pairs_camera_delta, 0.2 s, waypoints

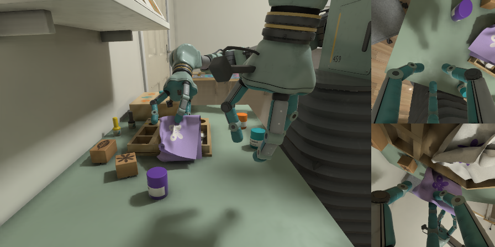R -22 -10 510, -7 83 -56, 99 2 -10, 33, tips 0 -56 147, 8 4 146, -8 4 146. L 111 29 319, -9 88 46, -81 -33 49, 42, tips 0 29 146, 26 -15 147, -25 -15 146. Base. Camera 261, -3 -94 -35

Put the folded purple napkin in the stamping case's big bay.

R: position x=+3 y=-3 z=+41 rotation rx=+5.0 ry=-0.2 rz=-1.4 grip=-4 thumb thumb_x=+0 thumb_y=+0 thumb_z=+0 index index_x=-2 index_y=-1 index_z=-1 middle middle_x=+2 middle_y=-1 middle_z=-1 | L: position x=+0 y=+0 z=+0 grip=+1 thumb thumb_x=+0 thumb_y=+1 thumb_z=+1 index index_x=+1 index_y=+0 index_z=+0 middle middle_x=-1 middle_y=+0 middle_z=+1 | base forward=+0 left=+0 turn_left=+0.0
